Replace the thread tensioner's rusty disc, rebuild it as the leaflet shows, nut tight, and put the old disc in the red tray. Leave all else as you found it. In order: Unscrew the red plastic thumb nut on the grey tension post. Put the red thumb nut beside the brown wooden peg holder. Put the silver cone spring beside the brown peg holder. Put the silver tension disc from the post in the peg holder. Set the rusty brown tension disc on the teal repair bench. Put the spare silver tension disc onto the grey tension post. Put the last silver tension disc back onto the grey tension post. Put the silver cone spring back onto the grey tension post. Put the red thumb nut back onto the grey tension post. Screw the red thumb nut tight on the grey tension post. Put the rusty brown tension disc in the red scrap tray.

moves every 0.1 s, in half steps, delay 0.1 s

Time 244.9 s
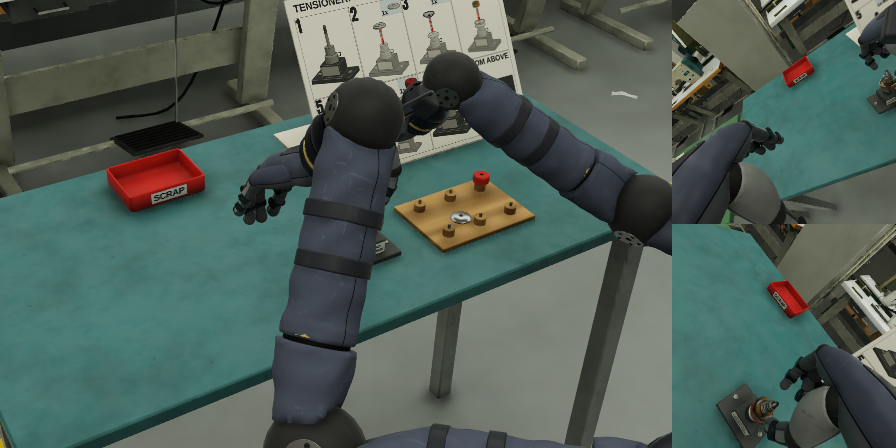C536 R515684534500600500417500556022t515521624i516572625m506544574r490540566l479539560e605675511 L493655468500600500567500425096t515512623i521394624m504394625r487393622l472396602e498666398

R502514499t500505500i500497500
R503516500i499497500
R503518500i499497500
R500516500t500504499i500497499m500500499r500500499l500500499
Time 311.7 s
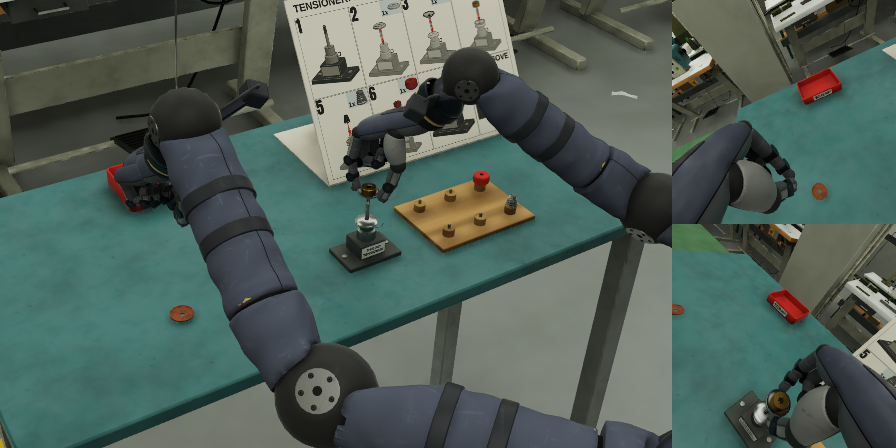C536 R516683534488598487418497557017t515525625i515569626m506544567r490542559l478540554e610677515 L455666492513598512567501426000t515460624i518449626m507456568r490459561l478460555e501657407

R500500500t502506499
hold
R500502500
R500504500
R500506500
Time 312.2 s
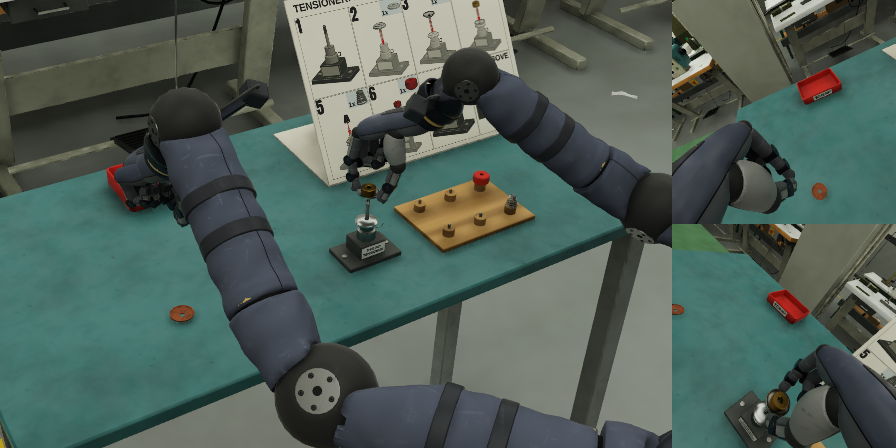C536 R516683534488598487418497557017t516525625i515569626m506544567r490542559l478540554e610677515 L455666492513598512567501426000t515460624i518449626m507456568r490459561l478460555e501657407

R500506500
R502506499
R502506499
R500508500t499507499
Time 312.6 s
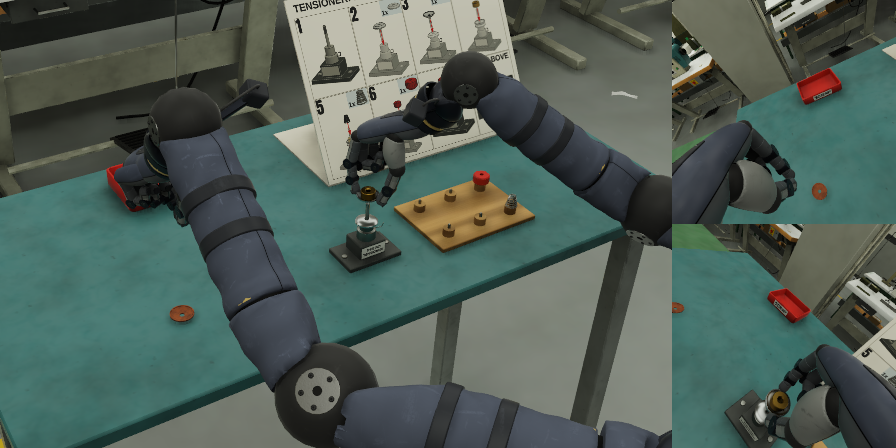C536 R516684534488598487418497557017t516525625i515569626m506544567r490542559l478540554e611678515 L455666492513598512567501426000t515460624i518449626m507456568r490459561l478460555e501657407

R501508502
R501506502
R500504500
R502504499
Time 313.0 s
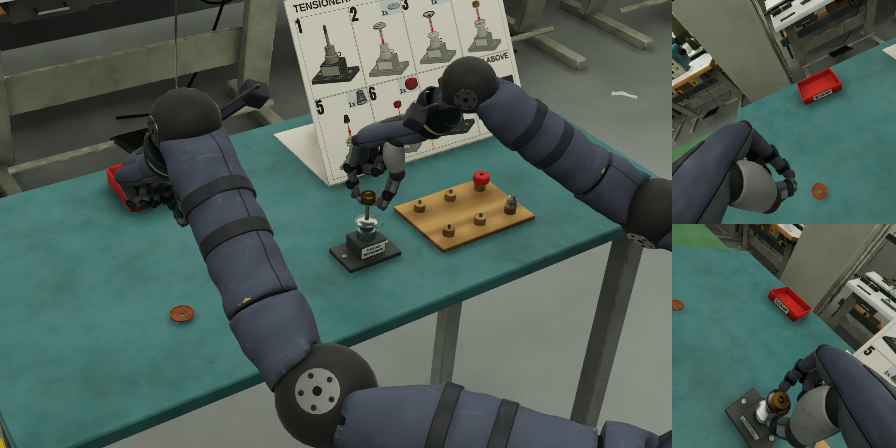C536 R516686534488598487418497557017t515526625i515569626m506544567r490542559l478540554e611679515 L455666492513598512567501426000t515460624i518449626m507456568r490459561l478460555e501657407

hold
hold
R500500500t501506498
hold
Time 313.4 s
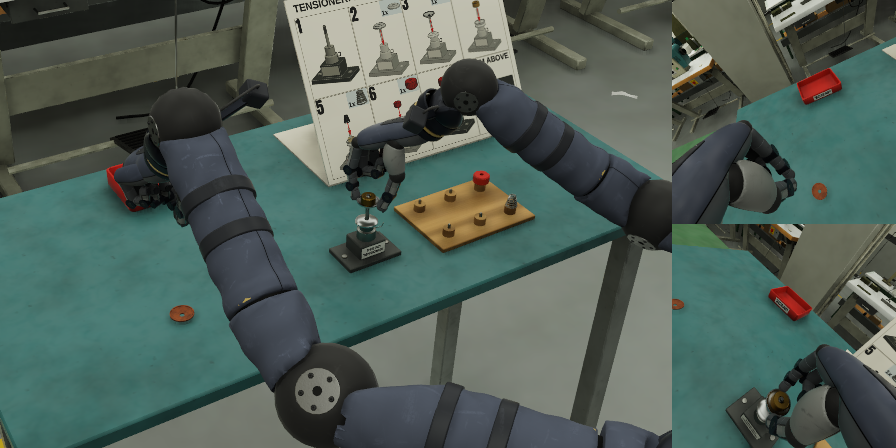C536 R516687534488598487418497557016t515526625i515569626m506544567r490542559l478540554e611680515 L455666492513598512567501426000t515460624i518449626m507456568r490459561l478460555e501657407

hold
hold
R500502500
R500506500
